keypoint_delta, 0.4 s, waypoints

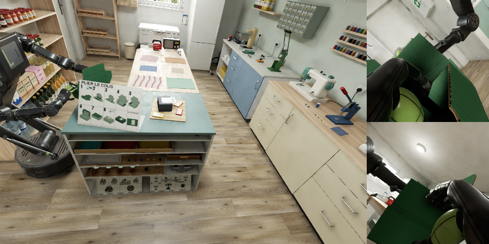R -759 756 1146, 24 41 88, 11 -91 39, 75, tips 15 1 125, 21 92 125, 4 91 125, -13 93 121, -28 94 108. L -734 790 1212, -12 80 -59, 33 60 73, 58, tips 14 14 121, 21 -58 125, 4 -60 125, -14 -60 121, -28 -76 109. Base. Camera 1701, 8 63 77, 99 -12 0

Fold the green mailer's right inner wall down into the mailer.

R490506481500504499501496502t500500500i500500500m500501500r500500500l500500500 L499505500497497494501500502t502498501i500500500m500500500r500501500l500499500
